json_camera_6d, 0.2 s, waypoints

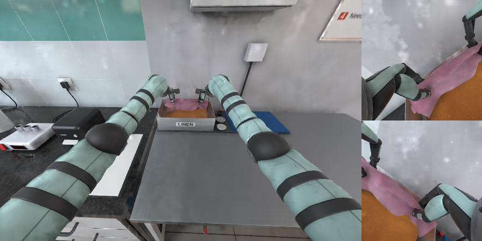R 108 -109 678, -23 63 74, 3 -76 65, 1, tips 13 27 104, 16 40 105, 4 40 106. L -42 -110 685, 24 64 73, -3 75 -66, 2, tips 13 -27 105, 18 -41 105, 4 -42 106. Base. Head 1 27. Camera 449, 0 -80 -61
{"right": {"position": [0.108, -0.109, 0.678], "rotation": [-0.974, -0.170, -0.152, 0.031, -0.756, 0.654], "gripper": 0.001, "thumb": [0.013, 0.027, 0.104], "index": [0.016, 0.040, 0.105], "middle": [0.004, 0.040, 0.106]}, "left": {"position": [-0.042, -0.110, 0.685], "rotation": [0.969, -0.137, -0.204, -0.031, 0.755, -0.655], "gripper": 0.002, "thumb": [0.013, -0.027, 0.105], "index": [0.018, -0.041, 0.105], "middle": [0.004, -0.042, 0.106]}, "base": [0.000, 0.000, 0.000], "head": [0.025, 0.473]}

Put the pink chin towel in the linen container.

{"right": {"position": [0.108, -0.099, 0.686], "rotation": [-0.974, -0.170, -0.152, 0.030, -0.755, 0.655], "gripper": 0.000, "thumb": [0.014, 0.038, 0.101], "index": [0.016, 0.031, 0.101], "middle": [0.004, 0.036, 0.103]}, "left": {"position": [-0.042, -0.100, 0.692], "rotation": [0.969, -0.138, -0.204, -0.030, 0.753, -0.657], "gripper": 0.000, "thumb": [0.014, -0.041, 0.101], "index": [0.017, -0.034, 0.102], "middle": [0.004, -0.037, 0.103]}, "base": [0.000, 0.000, 0.000], "head": [0.027, 0.474]}
